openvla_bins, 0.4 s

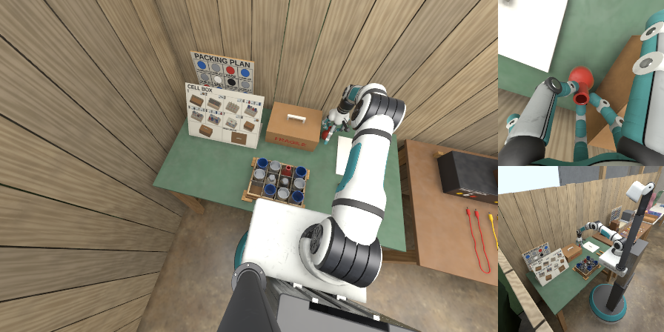R 463 -214 1068, -1 42 91, -71 -64 29, 24, tips 0 -19 147, 113 -37 129, 12 16 147, -13 17 146, -113 -37 129. Base. Camera 965, 0 -43 -90

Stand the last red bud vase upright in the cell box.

128 128 128 128 128 128 13 128 131 127 127 129 129 127 127 127 130 127 128 128 128 128 128 128 128
